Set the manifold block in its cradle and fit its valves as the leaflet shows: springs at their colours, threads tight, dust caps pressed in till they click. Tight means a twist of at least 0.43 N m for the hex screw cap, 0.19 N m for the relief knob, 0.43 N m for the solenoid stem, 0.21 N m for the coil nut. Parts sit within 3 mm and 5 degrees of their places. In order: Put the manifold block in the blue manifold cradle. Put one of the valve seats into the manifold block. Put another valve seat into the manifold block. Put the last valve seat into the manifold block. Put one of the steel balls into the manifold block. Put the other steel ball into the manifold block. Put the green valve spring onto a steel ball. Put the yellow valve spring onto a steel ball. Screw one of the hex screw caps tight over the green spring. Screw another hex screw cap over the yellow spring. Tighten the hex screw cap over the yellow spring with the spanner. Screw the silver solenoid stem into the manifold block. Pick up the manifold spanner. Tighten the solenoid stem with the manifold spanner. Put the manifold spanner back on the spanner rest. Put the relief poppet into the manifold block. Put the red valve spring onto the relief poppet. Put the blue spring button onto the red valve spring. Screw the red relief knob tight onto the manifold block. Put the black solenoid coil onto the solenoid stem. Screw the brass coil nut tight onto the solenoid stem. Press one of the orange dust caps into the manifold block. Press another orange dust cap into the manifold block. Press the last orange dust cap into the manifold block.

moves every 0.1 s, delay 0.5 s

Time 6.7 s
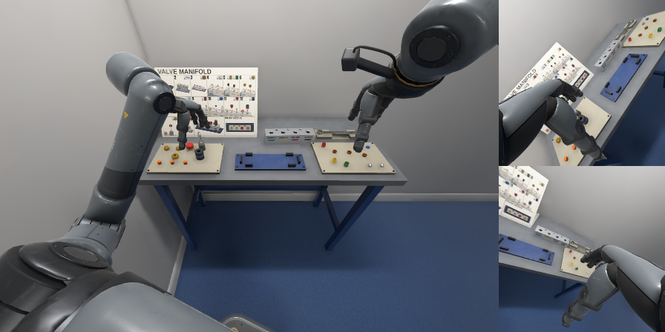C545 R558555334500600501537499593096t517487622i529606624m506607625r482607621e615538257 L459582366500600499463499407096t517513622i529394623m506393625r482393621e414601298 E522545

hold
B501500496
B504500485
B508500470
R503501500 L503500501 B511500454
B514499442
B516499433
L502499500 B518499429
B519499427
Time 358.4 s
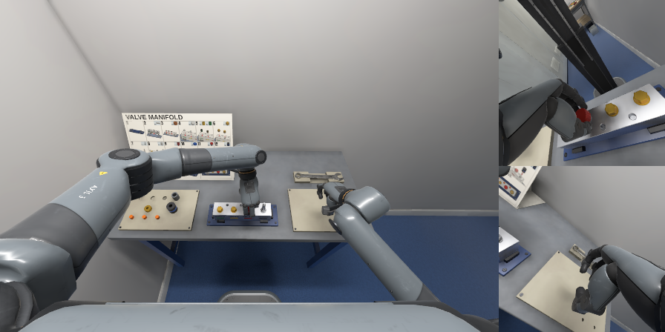C552 R567651328500600500499500600016t517524607i526569609m506544575r487540566e599608219 L498668331501600500490500599025t518473623i525432625m506430624r486458557e439578308 E500552

hold
hold
L501499498t499492498i500504499m500505499
L501498498t499497500i500501500m500502500
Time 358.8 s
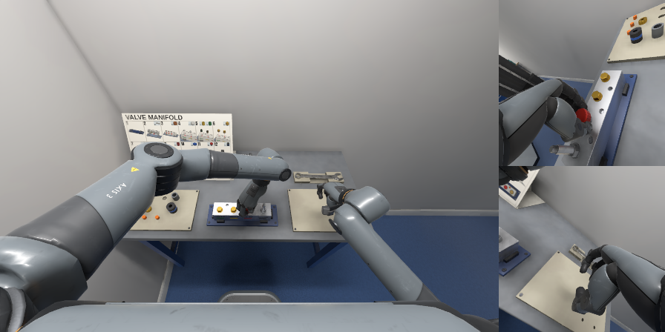C552 R567651328500600500499500600016t517524607i526569609m506544575r487540566e599608219 L498668332501600500568499573025t518474623i525432625m506430624r486458557e453575309 E500552

L502498498t500501500i500499500m500499500
L502498498i500498500m500498500
Lt500501500i500498500m500498500
L501499499500497500500t500502500i500498500m500498500
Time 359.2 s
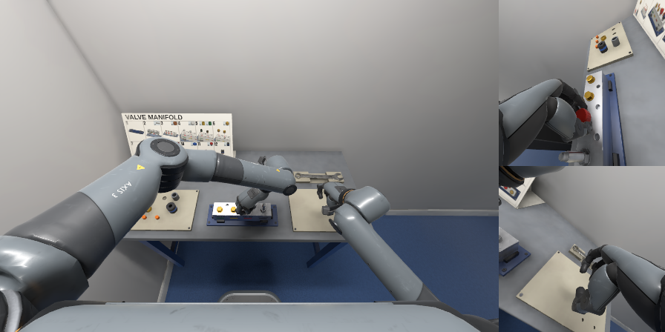C552 R567651328500600500499500600016t517524607i526569609m506544575r487540566e599608219 L498668332500600500587500550026t518474623i525432625m506431624r486458557e455573309 E500552

L500499499500477500500i500498500
L499500500500455500500e492507498
L498500501500445500500i500499500
L498500501500443500500t499501500i500499500r500501505
L498500500500442499500t499502500r500502506e465504501
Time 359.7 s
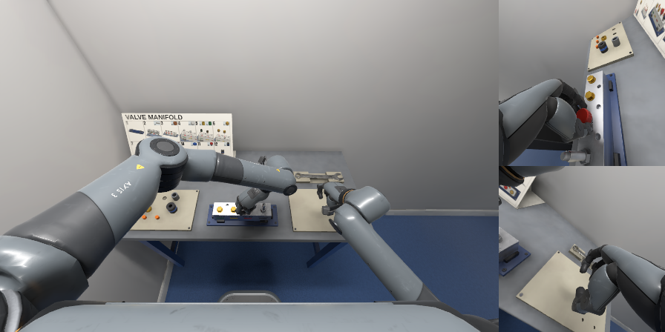C552 R567651328500600500499500600016t517524607i526569609m506544575r487540566e599608219 L499667332500600500587500550030t518476623i526430625m506429625r486458557e455573309 E500552

L498500500500443499500r500502507
L499499500500443499500r500501505
L499500499500443499500e448499491
L500500499500442499500r500500502
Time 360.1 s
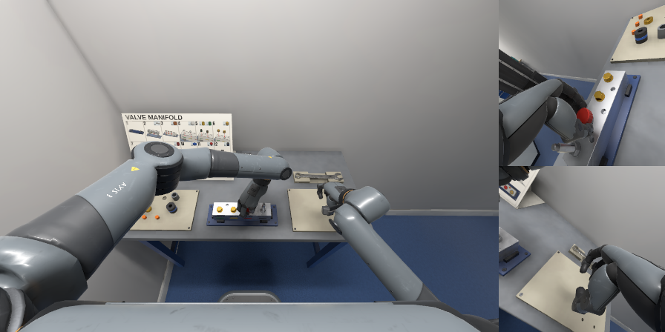C552 R567651328500600500499500600016t517524607i526569609m506544575r487540566e599608219 L498667332500600500549500587033t518477623i526428625m506427625r486458557e451576309 E500552

L500500499500444499500
L500499499499452499500e461490487
L500499499500459499500
L501500499501463499500
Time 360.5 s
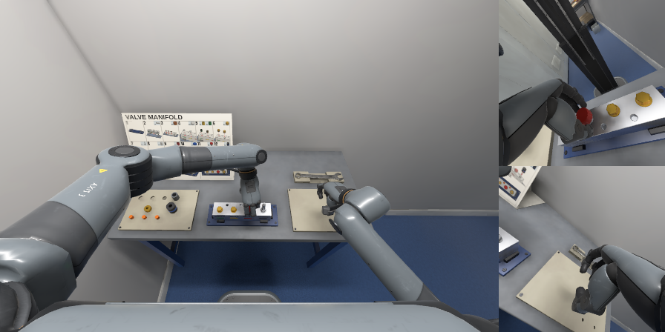C552 R567651328500600500499500600016t517524607i526569609m506544575r487540566e599608219 L498667332499600501466499594035t517479623i526427625m506427625r487460565e434577307 E500552

L502500499501466499500e480499488
L502500499500469499500e479517479
L501500498500469499500
L501500498501468499500
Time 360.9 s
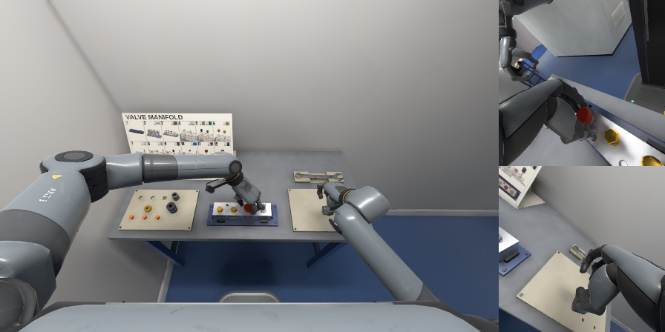C552 R567651328500600500499500600016t517524607i526569609m506544575r487540566e599608219 L498667332499600500409499541035t517479623i526427625m506427625r487460566e415574302 E500552

L501500499501462499500
L501500499501455500500
L500500500501449500500
L501500501501445500500
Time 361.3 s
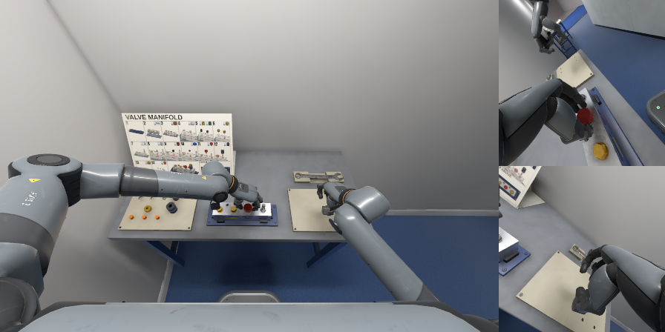C552 R567651328500600500499500600016t517524607i526569609m506544575r487540566e599608219 L498667331499600500400499496035t517479623i526427625m506427625r487460567e405574297 E500552

L500501501501443501500e541547463
L500501501501442501500
L500501501501442501500e558530481
L500500500500442502500
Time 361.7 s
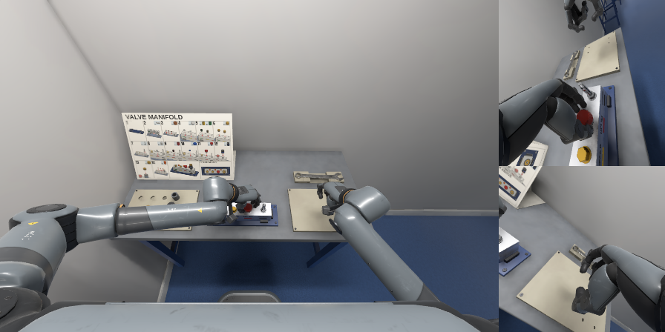C552 R568650328500600500499500600016t517524607i526569609m506544575r487540566e600608219 L499667331500600499421499439035t517479623i526427625m506427625r487460567e402594279 E500552

L500500500500442502500e563513499
L501501500500443501500
L501500500500460501500
L500500498499482502500
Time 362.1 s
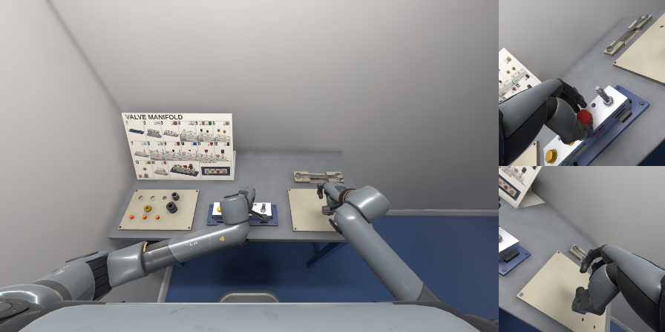C552 R567650328500600500499500600016t517524607i526569609m506544575r487540566e599608219 L499667331502600499491499400035t517479623i526427625m506427625r487460567e417614263 E500552

hold
hold
hold
hold
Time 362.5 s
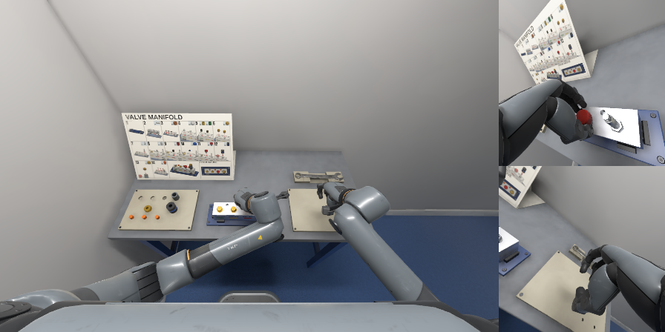C552 R567650328500600500499500600016t517524607i526569609m506544575r487540566e599608219 L499667332501600501569499428035t517479623i526427625m506427625r487460567e443621260 E500552

L501501500t500497500i500505500m500504500
L501502500t500495500i499506500m500505500
L500502500i499506500m500505500
Lt500496501i500501500m500500499
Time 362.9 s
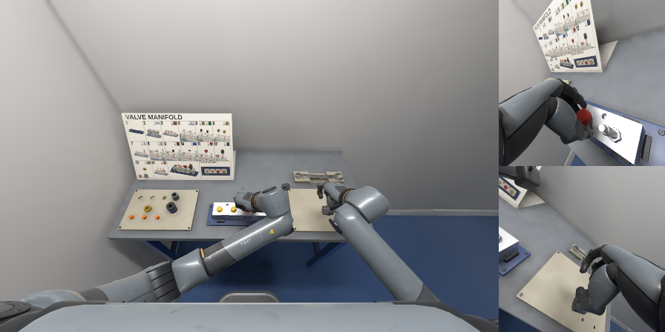C552 R567650328500600500499500600016t517524607i526569609m506544575r487540566e599608219 L499667331500600500580500440035t517479623i526427625m506427625r487460567e449621260 E500552

Lt500499500i500502499m500502499
Lt500493499i500505499m500504499r500500498
Lt500490497i499507498m500507498r500500497
L500500500500504500500t500492498i500506499m500505499r500500497
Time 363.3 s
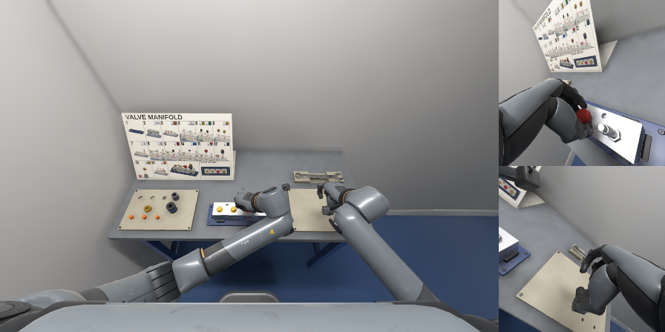C552 R567650328500600500499500600016t517524607i526569609m506544575r487540566e599608219 L499667331500600500580500440032t517478623i526430625m506429625r487460567e449621260 E500552

L500500500500524500500t501491498m500505499r500500497e471499501
L500500499500545500500r500500497
L500500499500555499500r500500497e436491505
L499500499500557499500t501489497i500506498m500506498r500500497
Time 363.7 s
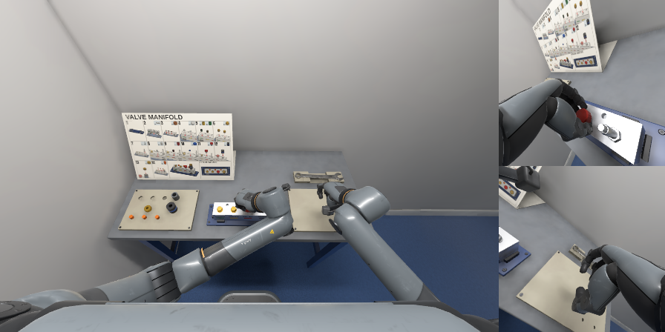C552 R567650328500600500499500600016t517524607i526569609m506544575r487540566e599608219 L500668331500600500580500440028t517476624i525432625m506430624r487460566e449621260 E500552

L499500500500557500500t501488497e440475514
L500500500500557500500r500499498
L499500500500557500500r500499498e453460527
L499500500499557499500
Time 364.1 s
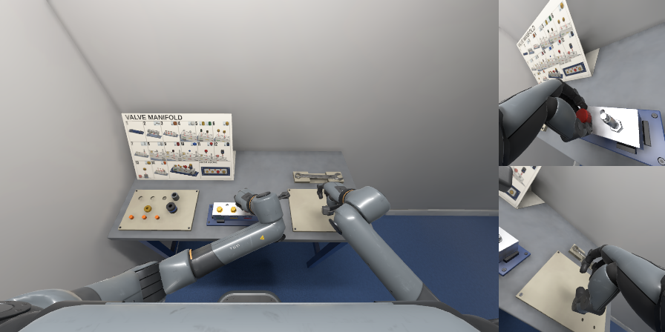C552 R567651328500600500499500600016t517524607i526569609m506544575r487540566e599608219 L499668331499600500563500422026t517475623i525433625m506431625r487460562e437620261 E500552

L499500501499554499500
L499500501499549499500r500499499
L499500501499542500500e502441551
L500500501499534500500
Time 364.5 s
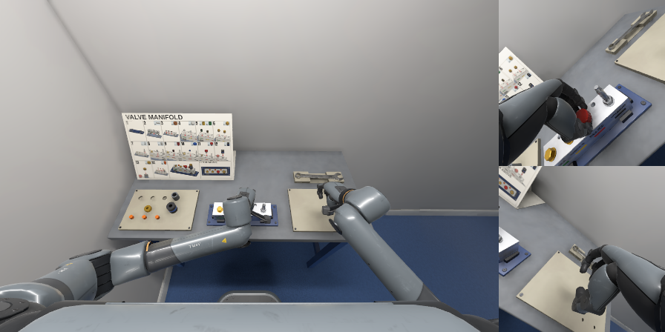C552 R567650328500600500499500600016t517524607i526569609m506544575r487540566e599608219 L500668331499600500473500404026t517475623i525433624m506432624r487460559e413611266 E500552

L499500502499528500500
L498501503500526500500e521467529
L499501503500528501500e519487517
L499500502500531501500e514511505
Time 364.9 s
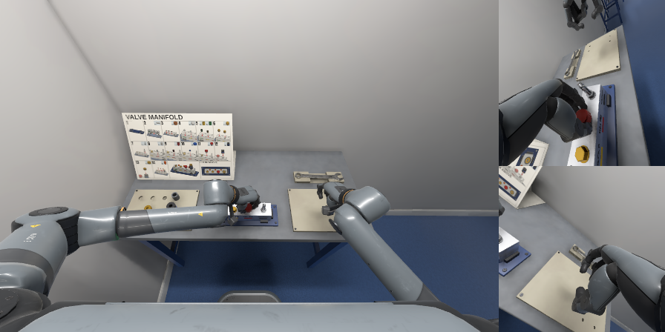C552 R568650328500600500499500600016t517524607i526569609m506544575r487540566e600608219 L499668330500600500412500453026t517475623i525433624m506432624r487459557e402589284 E500552

L500500502499533500500e514527498
L500500502499536500500
L499501503499544501500
L500501503500552501500
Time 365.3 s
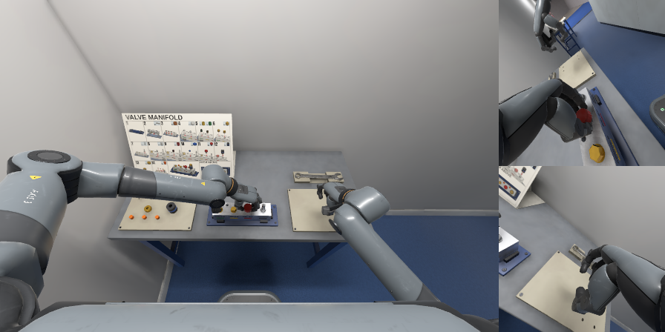C552 R567651328500600500499500600016t517524607i526569609m506544575r487540566e599608219 L498669331500600501400500496026t518475623i525433624m506432624r487458557e408570300 E500552

L501500502500556501500t499490498i499508499r500499500
L501500502500558501500e556500513
L501501502500558501500
L501501502500557501500
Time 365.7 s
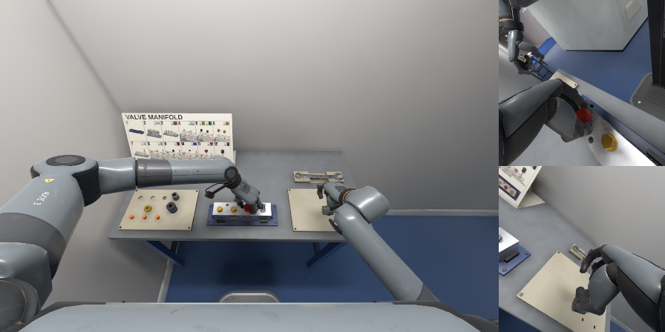C552 R567650328500600500499500600016t517524607i526569609m506544575r487540566e599608219 L498668331501600501410500543026t518475623i525432624m506432624r487458557e414576301 E500552

L502501501500557502500e544495502
L502501501501558502500
L502501500501558501500
L502501500501554501500e515491502
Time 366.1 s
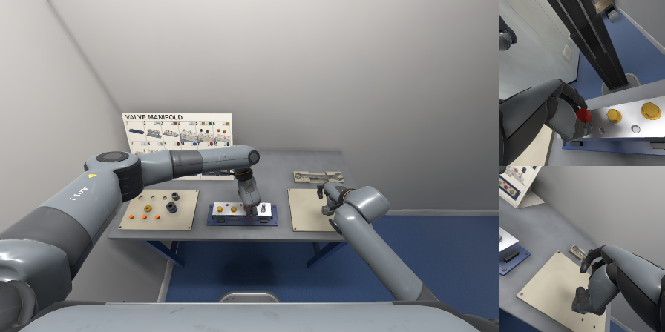C552 R567651328500600500499500600016t517524607i526569609m506544575r487540566e599608219 L498668331501600500469500595026t518475623i525432625m506431624r486457557e434579307 E500552

L502501499500534501500
hold
Lt500488497i500506498m500505499
hold
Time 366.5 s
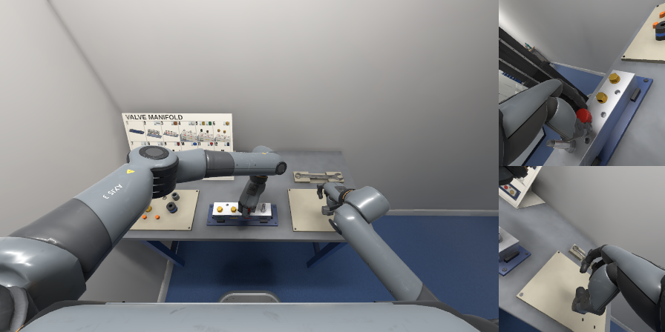C552 R567651328500600500499500600016t517524607i526569609m506544575r487540566e599608219 L498668332501600500542500591026t517475623i525433625m506431624r486457557e451577308 E500552

L502500499t500491498i500505499m500504499
L501499499t500497499i500502500m500501499
L501498499t500501500i500500501m500500499
Lt500501500i500499500m500499500
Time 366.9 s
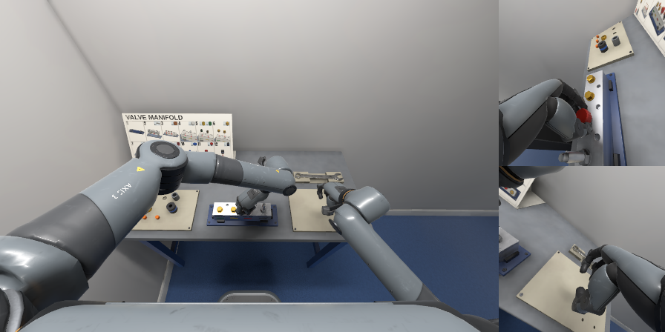C552 R567651328500600500499500600016t517524607i526569609m506544575r487540566e599608219 L498668332500600500587500550026t517475623i525433625m506432624r486457557e455574309 E500552

Lt500502500i500498500m500498500
Lt500502500i500498499m500498500
L501499500500497500500t500503500i500497500m500497500
L500499500500477500500i500498500m500499500
L499500500500455500500
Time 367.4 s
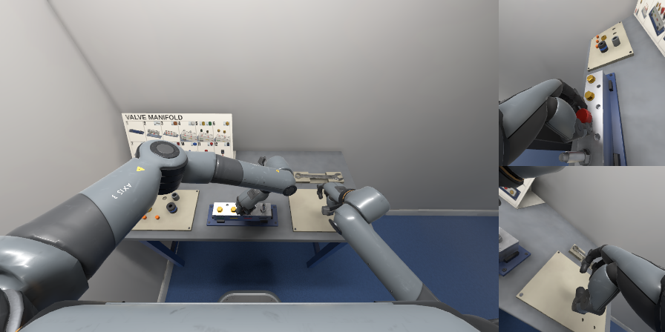C552 R567651328500600500499500600016t517524607i526569609m506544575r487540566e599608219 L499668332500600500587500550029t517476623i525431625m506430624r486457557e455574309 E500552

L497501501500445500500e483507499
L497500501500443500500i500499500r500501504
L498499500500443499500m500499500r500503506
L499500499500443499500r500502507e456503497
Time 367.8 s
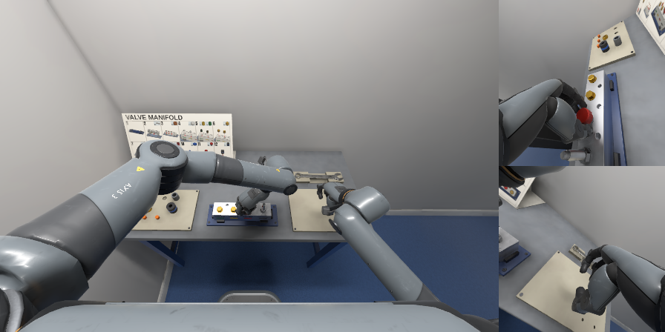C552 R567651328500600500499500600016t517524607i526569609m506544575r487540566e599608219 L499668332500600500584500555034t517479623i526428625m506428624r486457557e455574309 E500552

L499500499500443499500r500501505
L499499500500442499500r500500504e448500490
L499499500500442499500
L500500499500444499500e450496483
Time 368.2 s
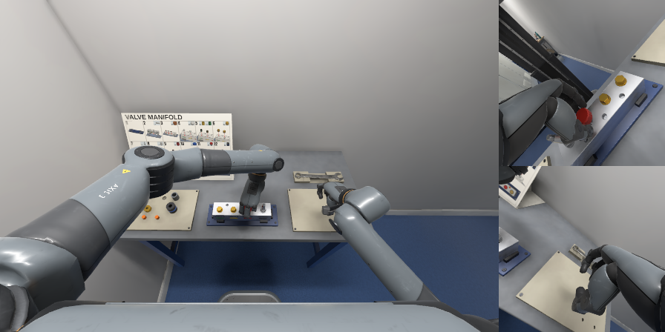C552 R567651328500600500499500600016t517524607i526569609m506544575r487540566e599607219 L498668332499600500529500596035t517480623i526428625m506428624r486457558e448577308 E500552

L501500498500451498500
L501500499500458499500e469490488
L501500499500461499500
L502499500500463499500e477507482
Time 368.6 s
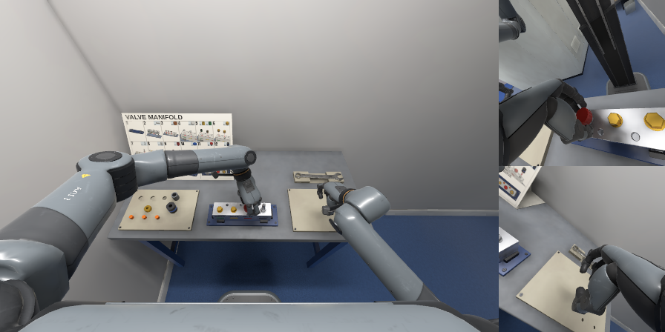C552 R567651328500600500499500600016t517524607i526569609m506544575r487540566e599608219 L498668332499600501438499578036t517480623i526427625m506427624r487460566e428578306 E500552

L502499498500465499500
L502500498501466499500e483537464
L501500498501462499500
L500500499501456500500
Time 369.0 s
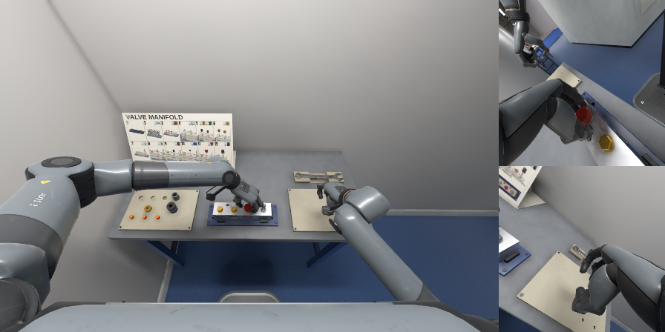C551 R568650328500600500499500600016t517524607i526569609m506544575r487540566e600608219 L498668332499600500402499519036t517480623i526427625m506428624r487460566e411576300 E500552

L500500500501451500500
L501500501501447500500
L501501500501444501500
L501501500501442501500e549540467
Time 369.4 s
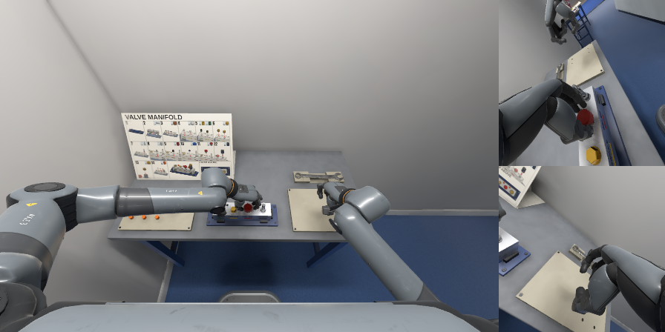C552 R567651328500600500499500600016t517524607i526569609m506544575r487540566e599608219 L499668331500600499406499467036t517480623i526427625m506427624r487460566e402583289 E500552

L500500500501442501500
L500500501501442501500
L500501500500442502500e562513498
L500500500500442502500
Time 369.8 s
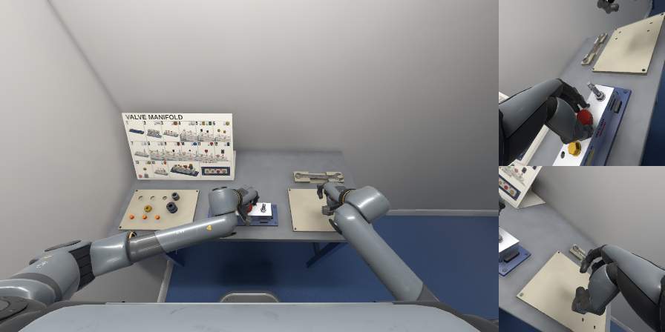C552 R567651328500600500499500600016t517524607i526569609m506544575r487540566e599608219 L500667331501600499452499412036t517480623i526427625m506427624r487460566e407606268 E500552

L501499500500452502500
L501500498499474501500
L500500498499492501500
L498500499
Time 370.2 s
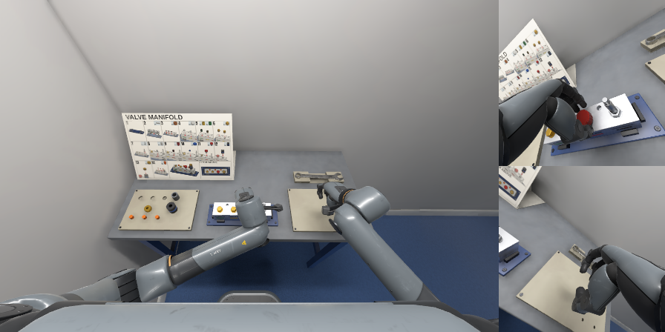C552 R567651328500600500499500600016t517524607i526569609m506544575r487540566e599608219 L500668331502600500536499407036t517480623i526427625m506427624r487460566e430620257 E500552

hold
hold
L501502500t500499500i500503500m500501500
L501503500t500495500i499506499m500505500
